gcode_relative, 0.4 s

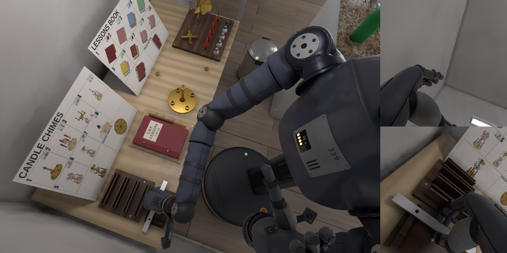R 544 33 22, 0 0 -100, 86 -51 0, 14, tips 15 32 124, 24 61 125, 7 60 126, -10 40 62, -21 39 56. L 319 82 620, 16 -70 70, -3 -71 -70, 96, tips 15 12 123, 21 -106 124, 4 -106 125, -13 -107 122, -28 -104 102. Camera 462 65 898, -12 -35 -93, -98 20 6

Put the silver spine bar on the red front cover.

T1 G91 G1 X1.5 Y-1.4 Z14.1 A0.0 B0.0 C0.0 S0.6
T1 M100 (ring) 0.2 0.8 -3.1
T1 M100 (little) -1.1 1.1 -2.7
